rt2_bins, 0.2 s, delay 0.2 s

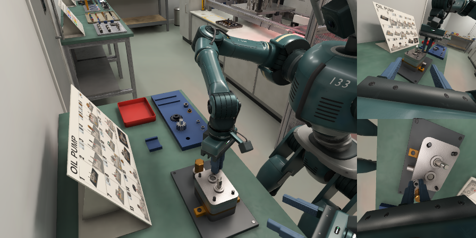R 441 14 104, 0 1 -100, 87 49 1, 13. L 395 219 138, 45 -88 -13, -89 -45 -1, 75. Base. Camera 725 446 631, -29 -76 -57, -93 37 -2

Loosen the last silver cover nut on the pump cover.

0 128 128 128 127 128 150 240 128 128 128 128 128 128 81 128 128 128
